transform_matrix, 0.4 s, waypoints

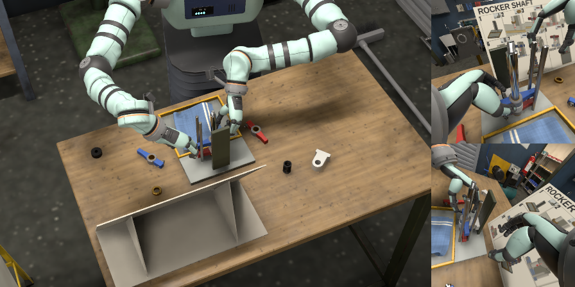R 604 -161 151, -22 13 -97, 50 86 0, 43, tips 13 11 105, 18 67 105, 3 67 105. L 522 -48 99, 17 -54 -82, -95 -32 2, 20, tips 13 -17 104, 13 -62 105, 5 -37 62. Base. Camera 1665 -211 1549, -60 8 -79, 15 99 -1
right matrix: -0.836 0.502 -0.222 0.604 0.485 0.865 0.131 -0.161 0.258 0.001 -0.966 0.151; gripper: 0.043; thumb: 0.013 0.011 0.105; index: 0.018 0.067 0.105; middle: 0.003 0.067 0.105
left matrix: 0.277 -0.946 0.168 0.522 -0.777 -0.323 -0.540 -0.048 0.565 0.019 -0.825 0.099; gripper: 0.020; thumb: 0.013 -0.017 0.104; index: 0.013 -0.062 0.105; middle: 0.005 -0.037 0.062
base: 0.000 0.000 0.000

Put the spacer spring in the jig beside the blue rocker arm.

right matrix: -0.836 0.502 -0.222 0.604 0.485 0.865 0.130 -0.160 0.257 0.001 -0.966 0.151; middle: 0.003 0.066 0.105
left matrix: 0.268 -0.950 0.161 0.521 -0.786 -0.312 -0.533 0.027 0.557 0.016 -0.831 0.117; gripper: 0.021; thumb: 0.013 -0.016 0.104; index: 0.013 -0.063 0.105
